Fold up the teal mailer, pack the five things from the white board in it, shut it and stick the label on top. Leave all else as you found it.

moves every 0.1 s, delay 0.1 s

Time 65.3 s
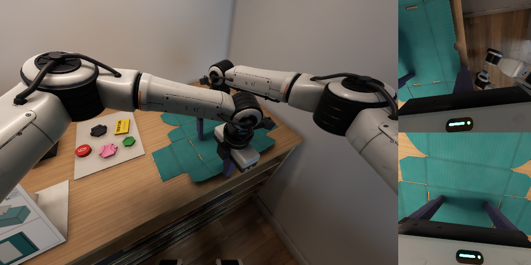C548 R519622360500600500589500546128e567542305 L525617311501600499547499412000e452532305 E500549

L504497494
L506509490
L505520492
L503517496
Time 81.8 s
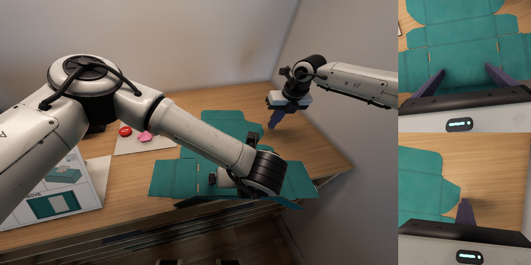C548 R577616363500599514600500499000e611537288 L529621305500594535600500499128e462533303 E500549

hold
hold
R500511501
R499520501
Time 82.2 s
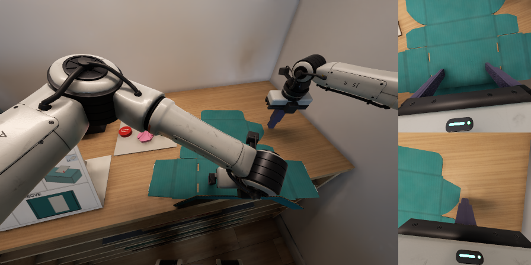C548 R577616363500599514600500499000e611537288 L529621305500594535600500499128e462533303 E500549

R497519501e496504503
R496511501
R495504501
R495502500
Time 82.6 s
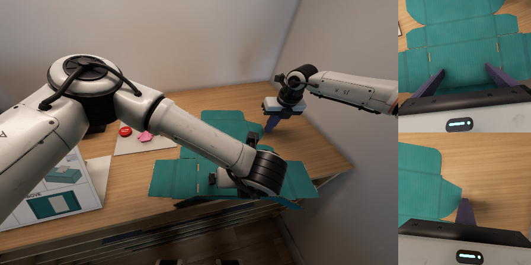C548 R576623363500599514600500499000e609539289 L529622305500594535600500499128e462533303 E500549

R494501501
R492500501
R492497500
R493493500500500502500
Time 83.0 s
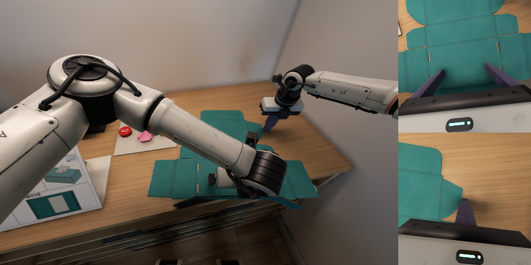C548 R574623363501599514600499499000e608539290 L529622305500594535600500500128e461533303 E500549

R493490500499499507500
R492489500497498513500
R490489499496497517500
R487489499496497519500
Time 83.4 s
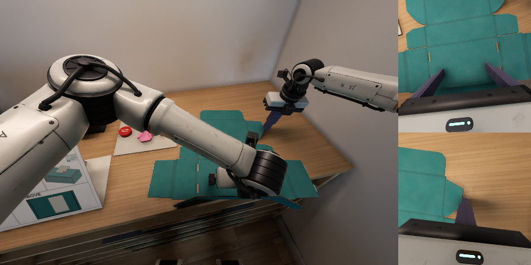C548 R573618364490599512599510500000e610538288 L529622305500594535600500500128e461533303 E500549

R484489499496498520500
R484489499496498520540
R495488499496498521500
R507487499495499522500
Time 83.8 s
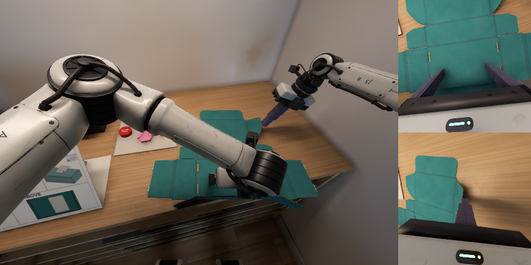C548 R569612364462592506593538502000e612541287 L529622305500594535600500501128e461533303 E500549

R509491500496499521500
R501498500497499519500
R497508501497500512500
R497516501
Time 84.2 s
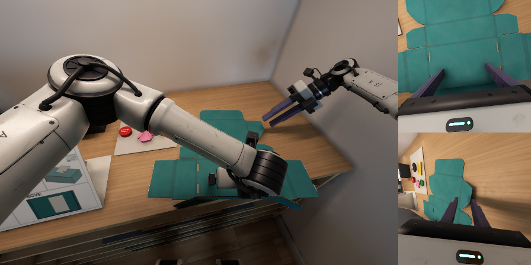C548 R571610363437578501578563500040e609547288 L529622305500594535600500501128e462533303 E500549

R496521501
R494520501
R484513501500500500500
R477505502500500500460
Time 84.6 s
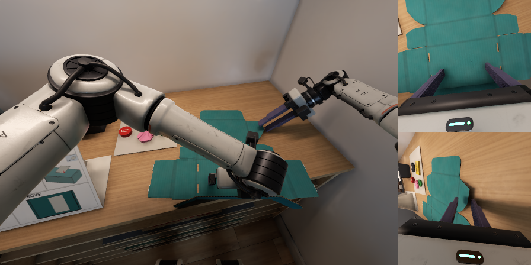C548 R568617363436577500577564499040e605551290 L529622305500594535600500501128e462533303 E500549

R481500505
R489498507
R495499506
hold
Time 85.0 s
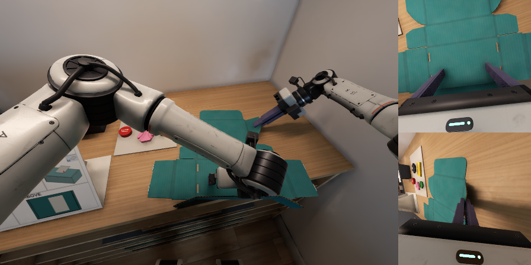C548 R561617365435576500576565500003e603552291 L529622306500594535600500501128e462533303 E500549

L501509500
hold
hold
R502495501508501502500
R503486498515500504500
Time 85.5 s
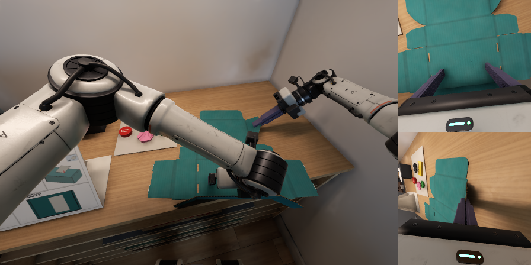C548 R561616365435576501576565501002e603552292 L529622306500594535600500501128e462533303 E500549

R503479496518500506500
R503478495518500506500
R503478494517499506500
R502479492517498506500
